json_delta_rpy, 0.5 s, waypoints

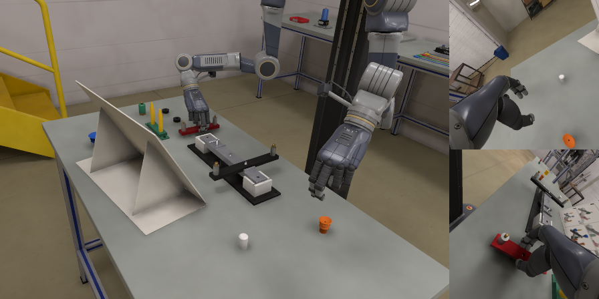R 333 -270 22, 0 0 -100, 10 100 0, 24, tips 14 27 124, 24 66 125, 6 67 124, -10 42 57, -21 41 52. L 422 398 195, 0 0 -100, -97 -24 0, 44, tips 15 -17 124, 23 -76 126, 6 -76 125, -10 -40 66, -21 -39 59. Base. Camera 962 791 635, -50 -71 -50, -83 55 5

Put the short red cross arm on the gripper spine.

{"right": {"position": {"x": 14.2, "y": 58.4, "z": 80.9}, "rotation": {"roll": -0.1, "pitch": -0.1, "yaw": 2.4}, "grip": 0.10, "thumb": {"thumb_x": 3.2, "thumb_y": 26.9, "thumb_z": -9.9}, "index": {"index_x": -2.3, "index_y": -15.6, "index_z": -4.5}, "middle": {"middle_x": -0.4, "middle_y": -10.1, "middle_z": -3.9}, "ring": {"ring_x": -0.5, "ring_y": 0.4, "ring_z": -0.7}, "little": {"little_x": -0.2, "little_y": 1.3, "little_z": -0.5}}, "left": {"position": {"x": -0.6, "y": 0.1, "z": 0.6}, "thumb": {"thumb_x": 0.1, "thumb_y": -0.5, "thumb_z": -0.1}, "index": {"index_x": 0.4, "index_y": -0.4, "index_z": 0.0}, "middle": {"middle_x": 0.0, "middle_y": -0.8, "middle_z": 0.0}, "ring": {"ring_x": 0.0, "ring_y": -0.1, "ring_z": 0.2}, "little": {"little_x": 0.0, "little_y": 0.1, "little_z": -0.8}}, "base": {"forward": 0.1, "left": 0.0, "turn_left": 0.0}}
